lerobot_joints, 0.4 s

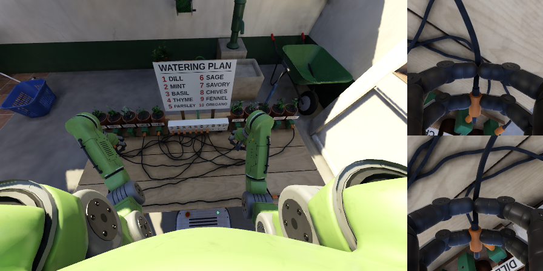R joints 6 -10 26 112 116 161 53, 443 -206 113, 19 9 -98, 58 79 19, 0, tips 19 -8 132, 18 7 131, -18 11 130, -18 -11 130. L joints 33 -6 46 80 118 150 30, 440 431 113, 9 6 -99, -56 83 0, 0, tips 19 9 130, 18 -5 132, -18 -11 130, -18 12 130. Torso joints 731. Base. Camera 101 -3 764, 53 -3 -85, -6 -100 0
{"right_j1.pos": 6.0, "right_j2.pos": -9.7, "right_j3.pos": 25.6, "right_j4.pos": 112.1, "right_j5.pos": 116.1, "right_j6.pos": 160.8, "right_j7.pos": 53.4, "right_grip.pos": 0, "right_thumb_x.pos": 19.0, "right_thumb_y.pos": -7.9, "right_thumb_z.pos": 131.8, "right_index_x.pos": 18.4, "right_index_y.pos": 6.5, "right_index_z.pos": 131.2, "right_middle_x.pos": -18.4, "right_middle_y.pos": 11.3, "right_middle_z.pos": 129.6, "right_ring_x.pos": -18.4, "right_ring_y.pos": -11.5, "right_ring_z.pos": 130.0, "left_j1.pos": 32.8, "left_j2.pos": -6.3, "left_j3.pos": 46.1, "left_j4.pos": 80.0, "left_j5.pos": 118.1, "left_j6.pos": 149.7, "left_j7.pos": 29.8, "left_grip.pos": 0, "left_thumb_x.pos": 18.8, "left_thumb_y.pos": 9.4, "left_thumb_z.pos": 130.1, "left_index_x.pos": 18.4, "left_index_y.pos": -5.4, "left_index_z.pos": 131.6, "left_middle_x.pos": -18.4, "left_middle_y.pos": -10.8, "left_middle_z.pos": 129.6, "left_ring_x.pos": -18.4, "left_ring_y.pos": 12.3, "left_ring_z.pos": 129.7, "t1.pos": 731.4, "forward.pos": 0.0, "left.pos": 0.0, "turn_left.pos": 0.0}

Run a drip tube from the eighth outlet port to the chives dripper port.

{"right_j1.pos": 0.4, "right_j2.pos": 0.6, "right_j3.pos": 17.0, "right_j4.pos": 105.6, "right_j5.pos": 128.8, "right_j6.pos": 153.3, "right_j7.pos": 53.7, "right_grip.pos": 0, "right_thumb_x.pos": 18.0, "right_thumb_y.pos": 12.8, "right_thumb_z.pos": 113.7, "right_index_x.pos": 18.4, "right_index_y.pos": -24.3, "right_index_z.pos": 104.2, "right_middle_x.pos": -18.4, "right_middle_y.pos": -15.8, "right_middle_z.pos": 107.5, "right_ring_x.pos": -18.4, "right_ring_y.pos": 16.7, "right_ring_z.pos": 107.2, "left_j1.pos": 30.9, "left_j2.pos": 2.4, "left_j3.pos": 39.9, "left_j4.pos": 72.1, "left_j5.pos": 124.5, "left_j6.pos": 142.8, "left_j7.pos": 23.1, "left_grip.pos": 0, "left_thumb_x.pos": 18.8, "left_thumb_y.pos": -10.3, "left_thumb_z.pos": 114.9, "left_index_x.pos": 18.4, "left_index_y.pos": 24.5, "left_index_z.pos": 103.8, "left_middle_x.pos": -18.4, "left_middle_y.pos": 17.0, "left_middle_z.pos": 108.2, "left_ring_x.pos": -18.4, "left_ring_y.pos": -15.7, "left_ring_z.pos": 108.3, "t1.pos": 731.4, "forward.pos": 0.0, "left.pos": 0.0, "turn_left.pos": 0.0}
